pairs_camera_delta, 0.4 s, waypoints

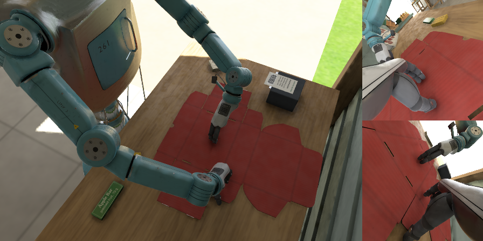R 143 213 946, 34 61 72, 39 -79 48, 70, tips 15 -12 123, 15 102 125, 6 44 74. L 134 39 1068, 1 58 81, 44 -73 52, 57, tips 15 -12 124, 21 -83 125, 4 -84 125. Base. Camera 1689, 0 -58 -81

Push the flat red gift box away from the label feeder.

R: position x=+2 y=-1 z=+5 rotation rx=+0.1 ry=-0.1 rz=+0.0 grip=-1 thumb thumb_x=+0 thumb_y=+1 thumb_z=+0 index index_x=+0 index_y=+3 index_z=-1 middle middle_x=+0 middle_y=+0 middle_z=+0 | L: position x=-1 y=+3 z=+11 rotation rx=+0.3 ry=-0.2 rz=+0.2 grip=+2 thumb thumb_x=+0 thumb_y=+1 thumb_z=+0 index index_x=+1 index_y=+0 index_z=+1 middle middle_x=+0 middle_y=+0 middle_z=+0 | base forward=+0 left=+0 turn_left=+0.0
